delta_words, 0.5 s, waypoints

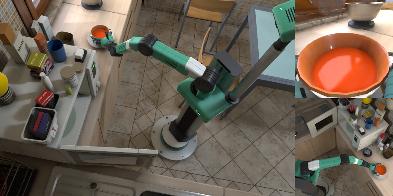R -216 1317 1204, -52 29 80, 84 0 54, 126, tips 18 -72 145, 18 70 146, -18 64 148, -18 -64 148. Camera 1368, 9 88 46, 100 -10 0

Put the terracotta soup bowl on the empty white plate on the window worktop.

R right 1 down 5 tipaway 0 close 15t500515504i500465506m500459502r500542501
